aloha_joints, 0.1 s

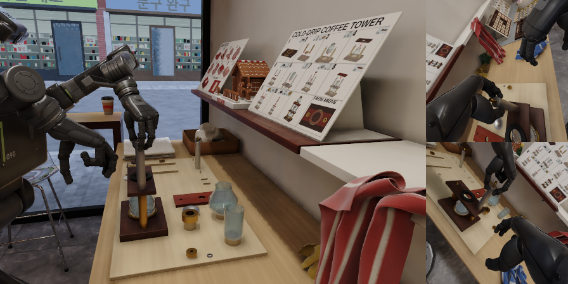R joints 138 68 -110 136 95 -62 35, 362 -181 1034, 0 1 -100, 82 57 0, 63, tips 15 8 125, 24 85 126, 6 86 126, -10 40 66, -22 39 59. L joints 130 27 -103 112 92 -57 50, 434 -14 1055, 0 1 -100, -78 62 0, 18, tips 15 -29 124, 25 -61 126, 6 -62 125, -9 -40 59, -21 -40 53. Torso joints 235. Base. Camera 642 -770 1281, 0 96 -27, 100 1 2
[2.272, 0.474, -1.800, 1.949, 1.606, -0.986, 0.879, 0.18, 0.015, -0.029, 0.124, 0.025, -0.061, 0.126, 0.006, -0.062, 0.125, -0.009, -0.040, 0.059, -0.021, -0.040, 0.053, 2.415, 1.191, -1.914, 2.371, 1.659, -1.080, 0.616, 0.65, 0.015, 0.008, 0.125, 0.024, 0.085, 0.126, 0.006, 0.086, 0.126, -0.010, 0.040, 0.066, -0.022, 0.039, 0.059, 0.235, 0.000, 0.000, 0.000]

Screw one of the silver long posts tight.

[2.119, 0.537, -1.679, 1.860, 1.816, -0.953, 0.270, 0.03, 0.014, -0.041, 0.122, 0.023, -0.055, 0.124, 0.006, -0.057, 0.123, -0.010, -0.040, 0.058, -0.021, -0.041, 0.052, 2.415, 1.191, -1.914, 2.370, 1.660, -1.080, 0.615, 0.65, 0.015, 0.007, 0.125, 0.024, 0.086, 0.126, 0.006, 0.086, 0.126, -0.010, 0.040, 0.066, -0.021, 0.039, 0.058, 0.235, 0.000, 0.000, 0.001]
